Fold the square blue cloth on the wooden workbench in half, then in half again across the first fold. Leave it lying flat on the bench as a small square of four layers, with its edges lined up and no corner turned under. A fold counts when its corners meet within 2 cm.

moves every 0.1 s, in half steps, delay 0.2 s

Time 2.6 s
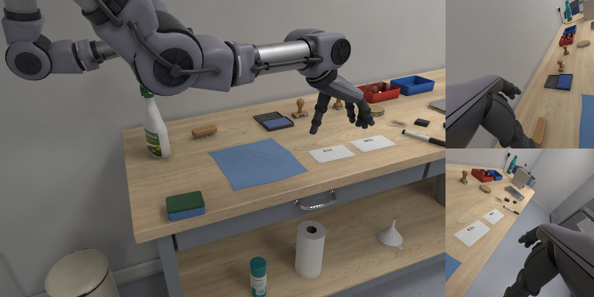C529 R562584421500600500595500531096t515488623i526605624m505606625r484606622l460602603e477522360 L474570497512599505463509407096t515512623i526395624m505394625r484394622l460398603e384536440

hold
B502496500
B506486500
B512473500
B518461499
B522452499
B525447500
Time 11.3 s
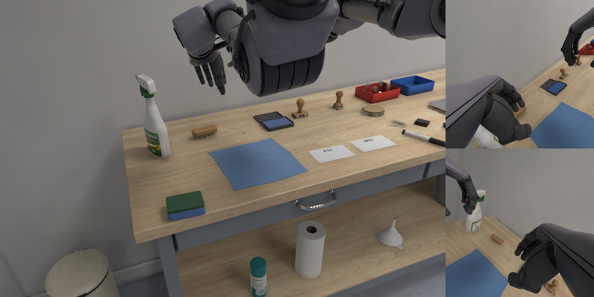C529 R543566472473596502443483580032t515523625i523570625m505570625r487571622l467572609e592517376 L495566455520596518506518402032t515477625i523430625m505430625r487429622l467428609e515522348

R499516498e499516498 L500516500e500514500
R500526500e499530498 L500526500e500528500
R500536500e499540498 L499536498e500540500
R500542500e500542500 L500544500e500540500
R500552500e500542500 L500554500e498542501
R500550500e501542502 L500550500e498540501
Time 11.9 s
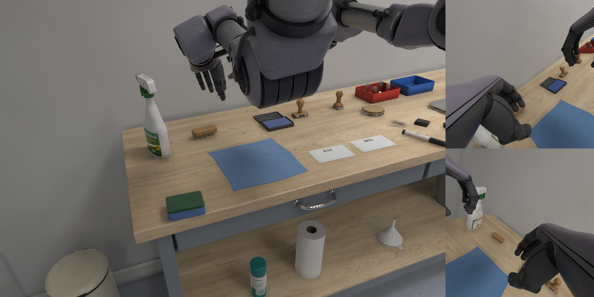C529 R543572472473596502443483580032t515523625i523570625m505570625r487571622l467572609e592522376 L495572455519596518506518402032t515477625i523430625m505430625r487429622l467428609e515527348

R501544502e500542500 L500542500e500540500
R501540502e500542500 L500540500e500540500
R500542500e500544500 L500542500e500542500
R500544500e499544498 L500544500e500542500
R500542500e499544498 L500540500e500542500
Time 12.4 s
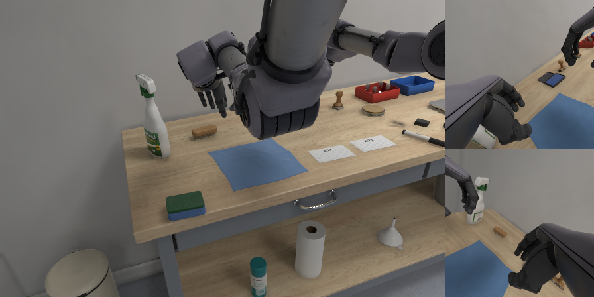C529 R543584472473596502443483580032t515523625i523570625m505570625r487571622l467572609e593533376 L495584455520596518506518402032t515477625i523430625m505430625r487429622l467428609e515538348

R500542500e499544498 L500542500e500542500
R500542500e499544498 L500544500e500542500
R500540500e499542498 L500542500e500542500
R500542500e499544498 L500540500e500542500
R500542500e499542498 L500540500e500542500
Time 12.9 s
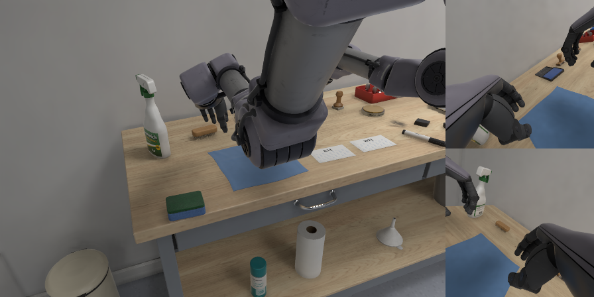C529 R543596472473596502443483580032t515523625i523570625m505570625r487571622l467572609e593545376 L495596455520596518506518402032t515477625i523430625m505430625r487429622l467428609e515549348

R500542500e499544498 L500542500e500542500
R500544500e500544500 L500544500e500542500
R500542500e500542500 L500542500e500542500
R500540500e499542498 L500540500e500542500
R500540500e499542498 L500540500e500542500
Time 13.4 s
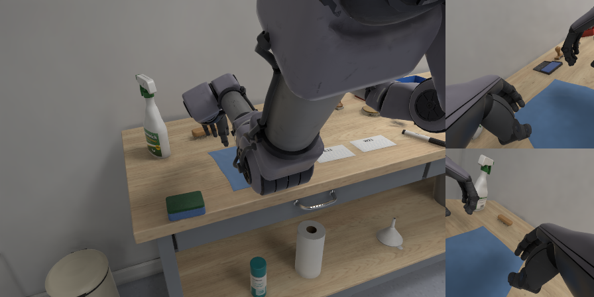C529 R543607472473596502443483580032t515523625i523570625m505570625r487571622l467572609e593556376 L495607455520596518506518402032t515477625i523430625m505430625r487429622l467428609e515561348

R500542500e499542498 L500540500e500542500
R500536500e499542498 L500536500e500542500
R500526500e499540498 L500526500e500538500
R500514500e498526499 L502516499e500524500
hold
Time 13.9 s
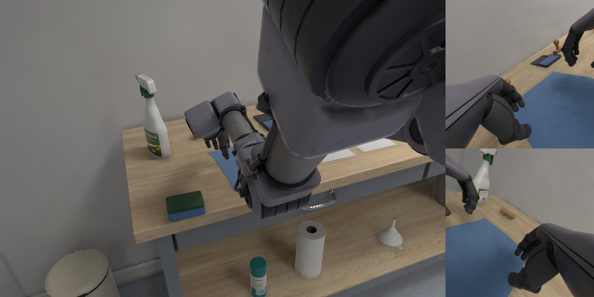C529 R543618472473596502443483580032t515523625i523570625m505570625r487571622l467572609e593567376 L494618455519596518506518402032t515477625i523430625m505430625r487429622l467428609e515572348

hold
hold
hold
R499504502497504490500 L501502502493496504500
R495506505494510483500 L502506506484490508500
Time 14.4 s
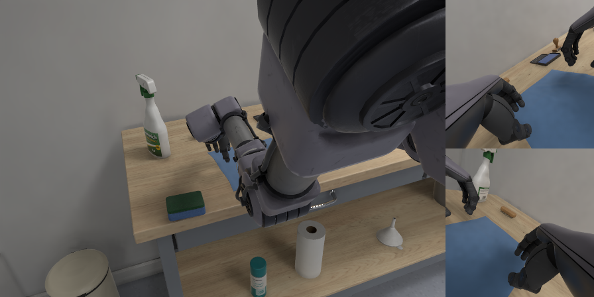C529 R543620472473596502443483580032t515523625i523570625m505570625r487571622l467572609e592570376 L495620455520596518506518402032t515477625i523430625m505430625r487429622l467428609e515575348

R489512507492512477500 L503512512478486512500
R489526505491514473500 L503524512477486514500
R493538504494510477500 L504536507481490513500
R494544502498506486500 L503544503488494509500
R500540500500504494500 L502540499495496503500
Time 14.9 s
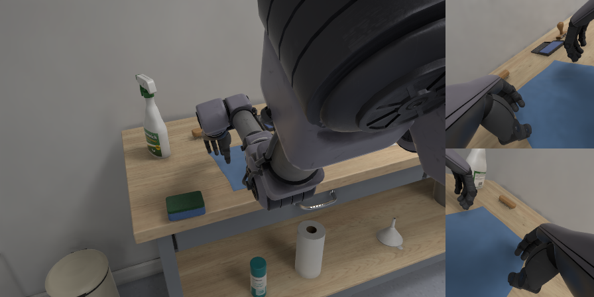C529 R542623473488599497448496585032t515523625i523570625m505570625r487571622l467572609e587565379 L495623456511599506514504401032t515477625i523430625m505430625r487429622l467428609e518570354

R499528498 L499528498
R500516500 L498516501
hold
hold
Rm500502501
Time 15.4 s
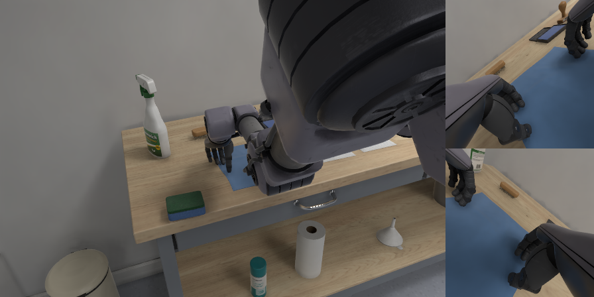C529 R541630473494600497451500587032t515523625i523570625m505569625r487571622l467572609e585560382 L495631457507600501517500401032t515477625i523430625m505431625r487429622l467428609e518567357

Rt500502500i500499500m500500501r500498500l500498500 Lt499498500i500501500m500500501r500502500l500502500
Rt500506500i500495500m500496501r500495500l501495500 L501506496t500495500i500505500m500504501r500505500l501505500
Rr500495500 L501508496r500505500
Rt500505500i500495500m500496500r500495500l501495500 Lt500495500i500505500m500505500r500505500l501505500
Rt500505500i500495500m500495500r500495500l501495500 Lt500495500i500505500m500505500r500505500l501505500
Rt500505500i500495500r500495500l501495500 L502510493t500495500i500505500m500505500r500505500l501505500
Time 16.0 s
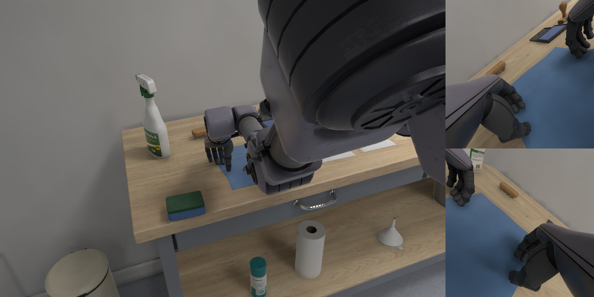C529 R541630474494600497451499587024t515527625i522566625m505566625r488566622l468567609e585560383 L495631458507600501517500401024t515473625i522434625m505434625r488434622l468433609e518567357

Rt500505500i500495500m500496500r500495500l501495500 Lt500495500i500505500m500505500r500505500l501505500
R503510495t500506500i500495500m500496500r500494500l501495500 Lt500494500i500505500m500505500r500505500l501505500
Rt500506500i500495500m500496501r500494500l501495500 Lt500494499i500505500m500505500r500505500l501505500
Rt500506500i499495500m500496501r501494500l501495500 Lt500493499i499505500m500505500r500505500l501505500
R505508495t500507499i499495500m500495500r501494500l501495500 L501508496t500494500i499505500m500505500r500506500l501505500
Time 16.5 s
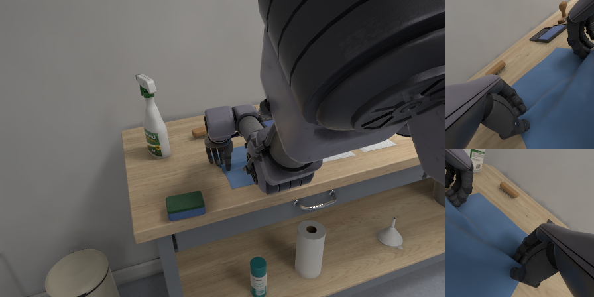C529 R541630474494600497451500587010t515533625i521558625m505558625r488557622l470558609e585560383 L495631457507600501517500401010t515467625i521442626m505443625r488442622l470442609e518567357

Rt500507499i499494500m500495500r501494500l501494500 Li499506500m500504501r500506500l501506500
Rt500506499i499494499m500495500r501494500l501494500 L500508494t500495500i499506499m500504500r501506500l501506500
R503508495t500505500i499493498m500496500l501495500 Lt500494499i499506498m500505500r500505500l501505500
Rt500502499m500495500 L500510494m500505500
Rt500502499i500497499m500495500 Lt500493498m500501499
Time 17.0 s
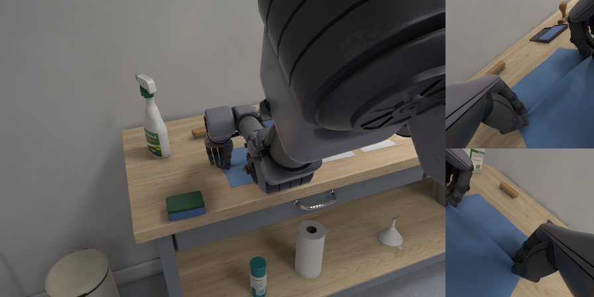C529 R541630474494600497451499587000t515538625i521553626m505552625r489548622l471550610e585560382 L495630458507600501517500401000t515463625i521449626m505449626r489451622l471450610e518567357

Rt500507498i500496499m500499500 Lt501488496i499507498m500502498
Rt501513497i500494498m500500499 Lt501484495i499509497m500503498
Rt501517495i499492497m500499498
hold
R505506495 L500506494500500500500
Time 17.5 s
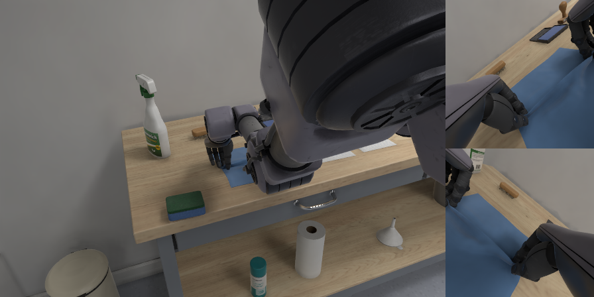C529 R541630474494600497451499587000t515538625i521552626m505551625r489547622l472549610e585560382 L495630458507600501517500401000t515462625i521449626m505449625r489453622l472451610e518567357

R505486497500498506500m500496499 L500486494505502497500
R505460497504496514500 L498460494513502493500
R502434501510496522500 L496434499523504492500t501484495
R502424506515494527500 L494422502529506492500
R502426508518494528500t502516495 L497426503531506492500
R502436508520494528500 L496434507533506491500
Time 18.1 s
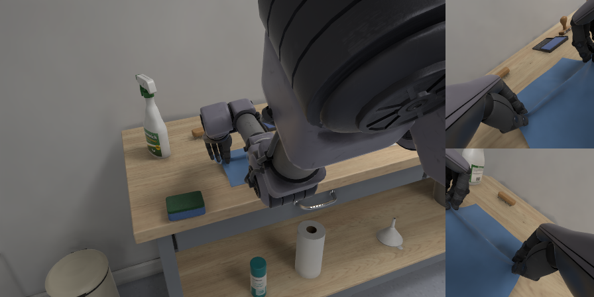C529 R541622473485599500449492586000t515539625i521553626m505551626r489547622l472549610e587566378 L495623457511599510515509402000t515462625i521449626m505449626r489453622l472451610e519572353

R498444515522494527500 L491444515533506493500
R492450527524494527500i499490497m500496498 L485450522533506493500
R488462542518494522500 L483462539529506492500
R484472552515494519500 L480472551525506493500
R489486538509496512500 L485484537
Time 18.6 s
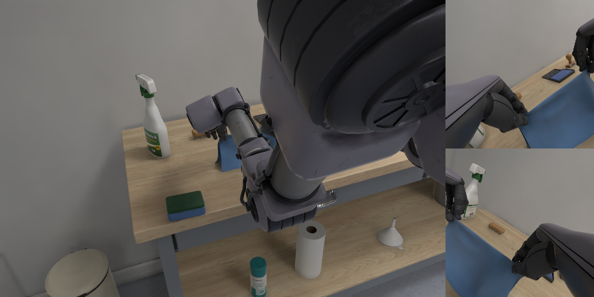C529 R540606478461590517450464579000t515539625i521553626m505552626r489547622l472549610e593572374 L493605461519591538511536408000t515461625i521448626m505449626r489453622l472451610e516576346

R495496514 L493496512
hold
L499502498502500499500
hold
L500500500
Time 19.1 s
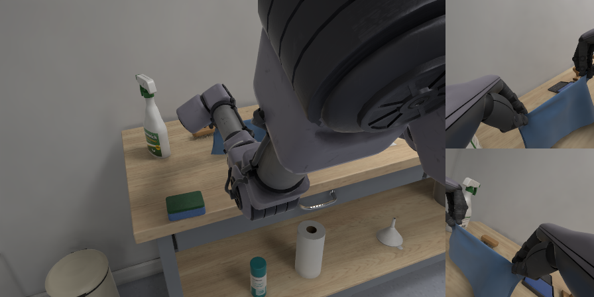C529 R537602485453585522452454574000t515539626i521552626m505551626r489547622l472549610e595568380 L491602468522585547510546412000t515461625i521448626m505449626r489453622l472451610e511573350

hold
hold
hold
L502502501
hold
